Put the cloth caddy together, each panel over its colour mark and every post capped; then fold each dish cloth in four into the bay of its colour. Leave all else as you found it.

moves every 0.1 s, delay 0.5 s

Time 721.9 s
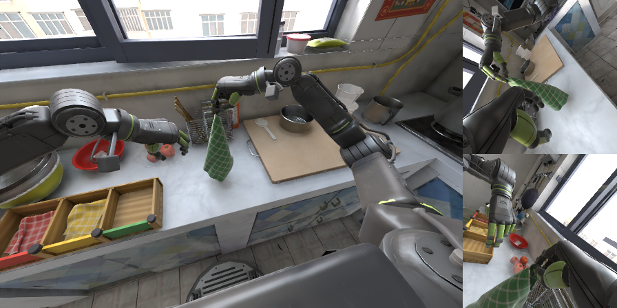C548 R488571355462593506409462516000t521551620i523558626m505539618r490543556l478542551e584575314 L457589321493597525410505456043t515483624i524424625m506424625r490460566l479461559e378553256 E485548

R496497503499490487500 L508508492504501501500
R497497503499491488500 L508507492504501501500
R498497502499493490500 L507506493503501501500
R498498501500495492500 L505504494502500501500
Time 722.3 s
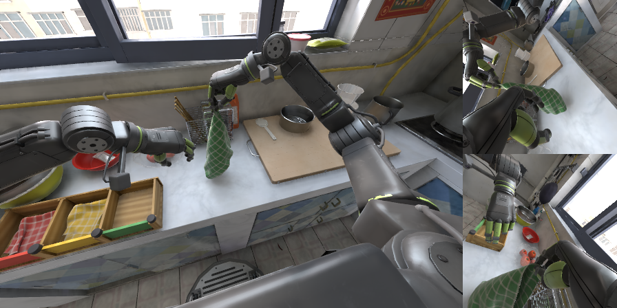C548 R487570356479598504402478503000t521551620i523558626m505539618r490543556l478542551e574566320 L460593319492595530410506457043t515483624i524424625m506424625r490460566l479461559e378555256 E485548

R499499500500497495500 L503502496
L502500498501500500500
hold
hold
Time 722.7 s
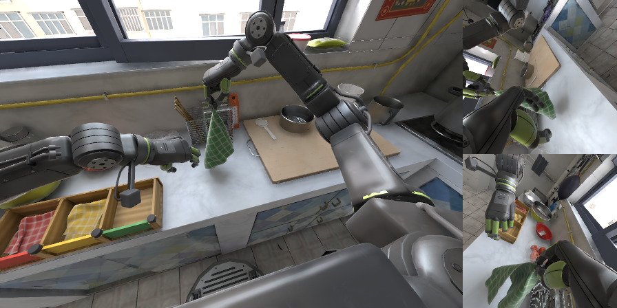C548 R487569358496600500401496490000t521551620i523558626m505539618r490543556l478542551e564559323 L463596316491593535409506458043t515483624i524424625m506424625r490460566l479461559e378557257 E485548

hold
hold
hold
R501499499
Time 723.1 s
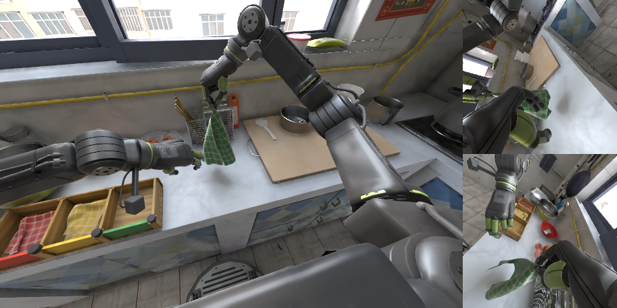C548 R486569358500600500401500487000t521551620i523558626m505539618r490543556l478542551e561557323 L464597316490593536409507458043t515483624i524424625m506424625r490460566l479461559e378558257 E485548

hold
hold
R501499499
hold
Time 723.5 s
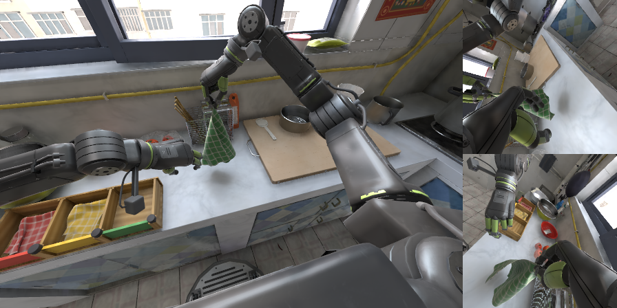C548 R486569358500600500401500487000t521551620i523558626m505539618r490543556l478542551e561557323 L464597316490593536409507458043t515483624i524424625m506424625r490460566l479461559e378558257 E485548

hold
hold
hold
hold
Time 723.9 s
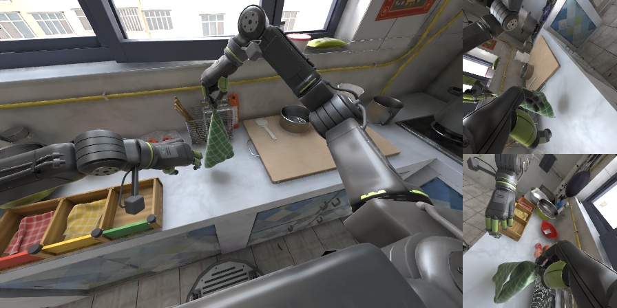C548 R487569358500600500401500487000t521551620i523558626m505539618r490543556l478542551e561557323 L464597316490593536409507458043t515483624i524424625m506424625r490460566l479461559e378558257 E485548

hold
hold
hold
hold
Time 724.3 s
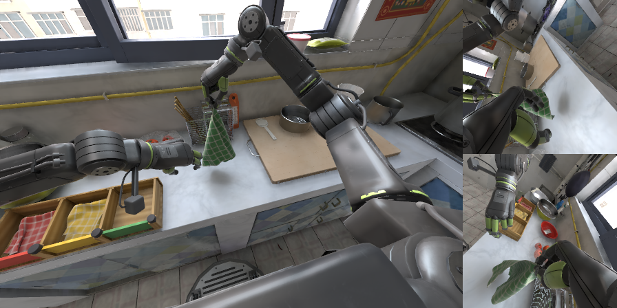C548 R487570358500600500401500487000t521551620i523558626m505539618r490543556l478542551e561557323 L464597316490593536409507458043t515483624i524424625m506424625r490460566l479461559e378558257 E485548

hold
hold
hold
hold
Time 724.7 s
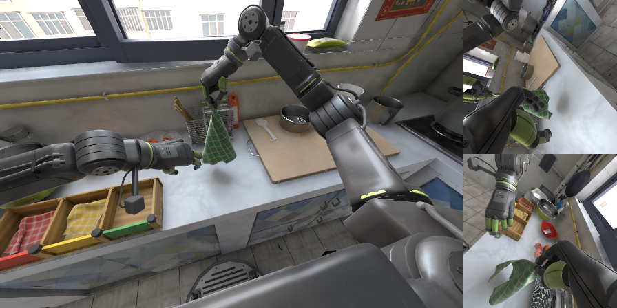C548 R487570358500600500401500487000t521551620i523558626m505539618r490543556l478542551e561557323 L464597316490593536409507458043t515483624i524424625m506424625r490460566l479461559e378558257 E485548

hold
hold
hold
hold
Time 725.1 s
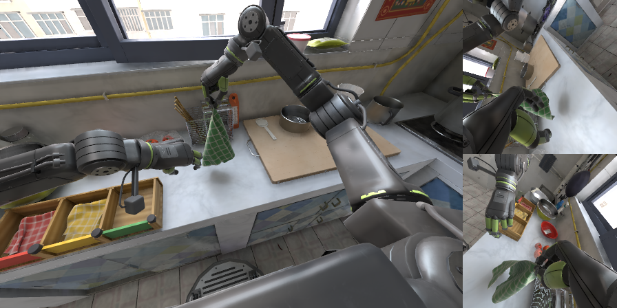C548 R487570358500600500401500487000t521551620i523558626m505539618r490543556l478542551e561557323 L464597316490593536409507458043t515483624i524424625m506424625r490460566l479461559e378558257 E485548

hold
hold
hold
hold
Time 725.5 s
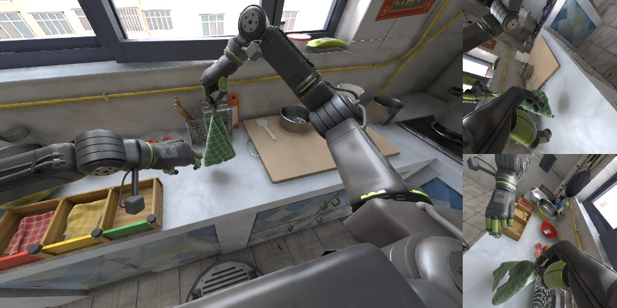C548 R487570358500600500401500487000t521551620i523558626m505539618r490543556l478542551e561557323 L464597316490593536409507458043t515483624i524424625m506424625r490460566l479461559e378558257 E485548

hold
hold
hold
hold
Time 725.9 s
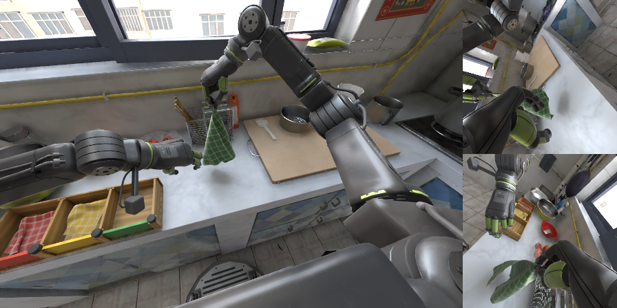C548 R487570358500600500401500487000t521551620i523558626m505539618r490543556l478542551e561557323 L464597316490593536409507458043t515483624i524424625m506424625r490460566l479461559e378558257 E485548

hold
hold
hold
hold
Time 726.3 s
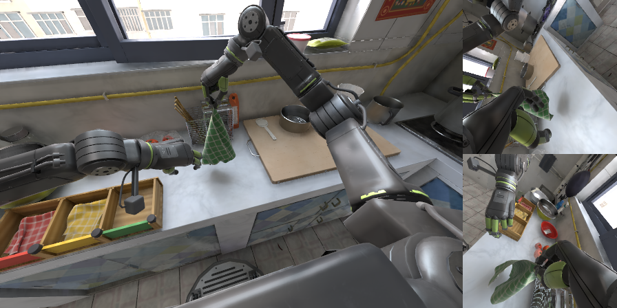C548 R487570358500600500401500487000t521551620i523558626m505539618r490543556l478542551e561557323 L464597316490593536409507458043t515483624i524424625m506424625r490460566l479461559e378558257 E485548

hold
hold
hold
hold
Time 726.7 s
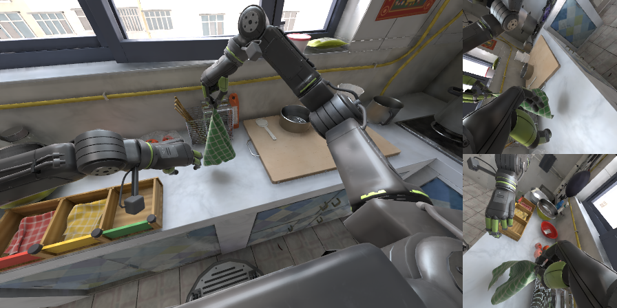C548 R487570358500600500401500487000t521551620i523558626m505539618r490543556l478542551e561557323 L464597316490593536409507458043t515483624i524424625m506424625r490460566l479461559e378558257 E485548

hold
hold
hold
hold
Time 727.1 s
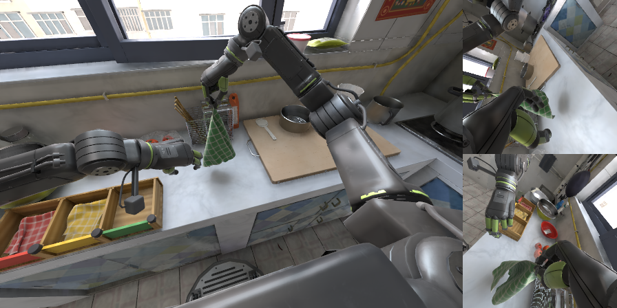C548 R487570358500600500401500487000t521551620i523558626m505539618r490543556l478542551e561557323 L464597316490593536409507458043t515483624i524424625m506424625r490460566l479461559e378558257 E485548

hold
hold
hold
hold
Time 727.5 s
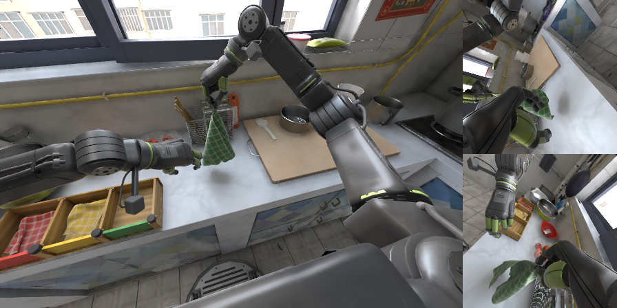C548 R487570358500600500401500487000t521551620i523558626m505539618r490543556l478542551e561557323 L464597316490593536409507458043t515483624i524424625m506424625r490460566l479461559e378558257 E485548

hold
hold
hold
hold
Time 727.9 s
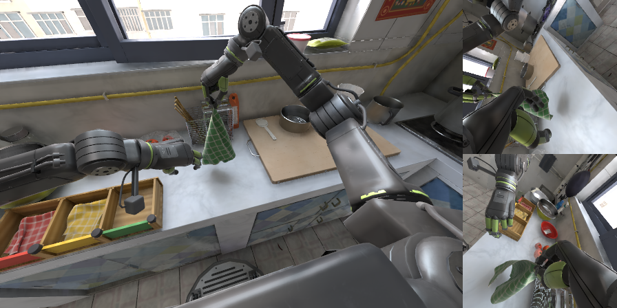C548 R487570358500600500401500487000t521551620i523558626m505539618r490543556l478542551e561557323 L464597316490593536409507458043t515483624i524424625m506424625r490460566l479461559e378558257 E485548

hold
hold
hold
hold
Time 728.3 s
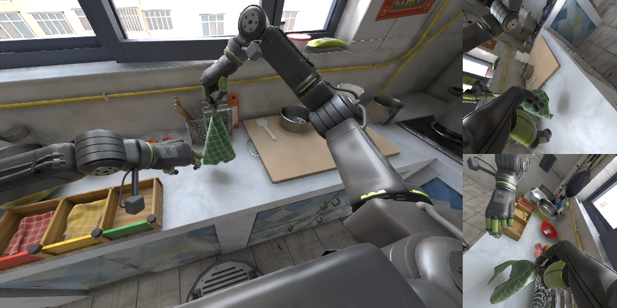C548 R487570358500600500401500487000t521551620i523558626m505539618r490543556l478542551e561557323 L464597316490593536409507458043t515483624i524424625m506424625r490460566l479461559e378558257 E485548

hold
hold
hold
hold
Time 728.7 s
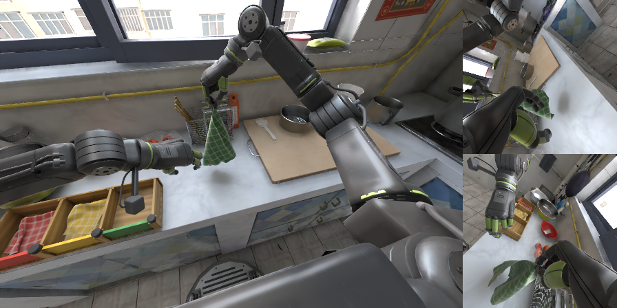C548 R487570358500600500401500487000t521551620i523558626m505539618r490543556l478542551e561557323 L464597316490593536409507458043t515483624i524424625m506424625r490460566l479461559e378558257 E485548

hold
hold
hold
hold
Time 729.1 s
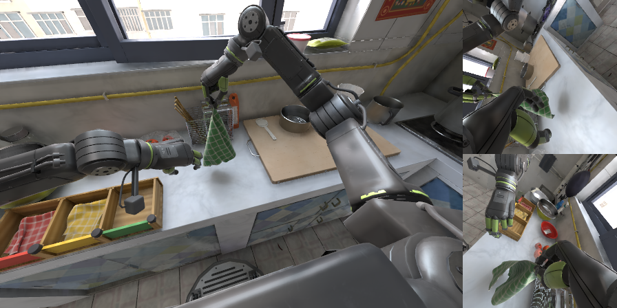C548 R487570358500600500401500487000t521551620i523558626m505539618r490543556l478542551e561557323 L464597316490593536409507458043t515483624i524424625m506424625r490460566l479461559e378558257 E485548

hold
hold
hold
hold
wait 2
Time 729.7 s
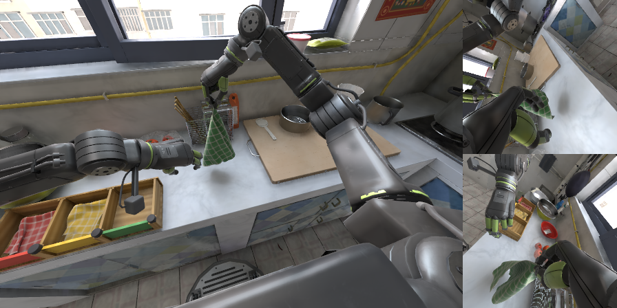C548 R487570358500600500401500487000t521551620i523558626m505539618r490543556l478542551e561557323 L464597316490593536409507458043t515483624i524424625m506424625r490460566l479461559e378558257 E485548

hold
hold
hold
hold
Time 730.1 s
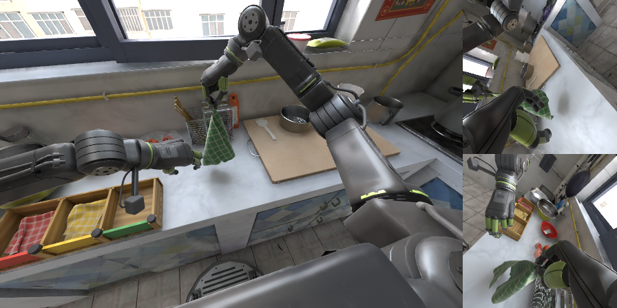C548 R487570358500600500401500487000t521551620i523558626m505539618r490543556l478542551e561557323 L464597316490593536409507458043t515483624i524424625m506424625r490460566l479461559e378558257 E485548

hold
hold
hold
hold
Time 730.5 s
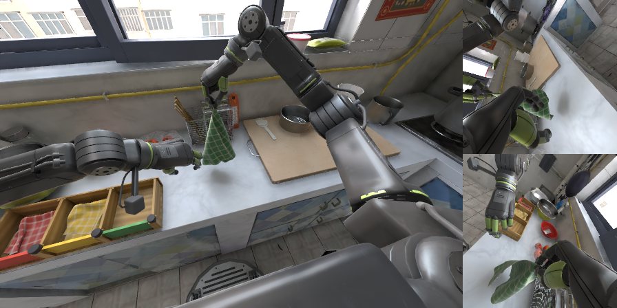C548 R487570358500600500401500487000t521551620i523558626m505539618r490543556l478542551e561557323 L464597316490593536409507458043t515483624i524424625m506424625r490460566l479461559e378558257 E485548

L501499499
R500499499500501500500 L502499500501500501500
R500499499500504500500 L504499501501499502500
R501499499500506500500 L507498501502498502500
R501499499500508500500 L509498502503497502500
R501499499500510500500 L511499503503497503500
R501499499500511500500 L513500504503496504500e513495518
R501499499500512500500 L514499506504496504500e515495519
R500498499500513500500 L514499506505496504500
